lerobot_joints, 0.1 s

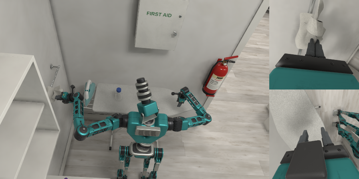R joints 53 66 -46 110 -103 99 -54, 424 -341 1027, 9 0 -100, -100 0 -9, 47. L joints 63 136 -59 119 -130 67 2, 204 708 1264, 23 88 -43, 14 -46 -87, 7. Torso joints 271. Camera -798 196 2576, 66 -5 -75, 2 -100 9
{"right_j1.pos": 52.8, "right_j2.pos": 66.5, "right_j3.pos": -45.7, "right_j4.pos": 110.4, "right_j5.pos": -103.2, "right_j6.pos": 99.4, "right_j7.pos": -53.5, "right_grip.pos": 50, "left_j1.pos": 63.1, "left_j2.pos": 135.7, "left_j3.pos": -58.7, "left_j4.pos": 119.1, "left_j5.pos": -130.0, "left_j6.pos": 66.9, "left_j7.pos": 2.4, "left_grip.pos": 7, "t1.pos": 271.2}

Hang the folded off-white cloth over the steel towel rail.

{"right_j1.pos": 52.8, "right_j2.pos": 66.5, "right_j3.pos": -45.7, "right_j4.pos": 110.4, "right_j5.pos": -103.2, "right_j6.pos": 99.4, "right_j7.pos": -53.5, "right_grip.pos": 50, "left_j1.pos": 63.1, "left_j2.pos": 135.7, "left_j3.pos": -58.7, "left_j4.pos": 119.0, "left_j5.pos": -129.8, "left_j6.pos": 66.9, "left_j7.pos": 2.3, "left_grip.pos": 5, "t1.pos": 271.2}
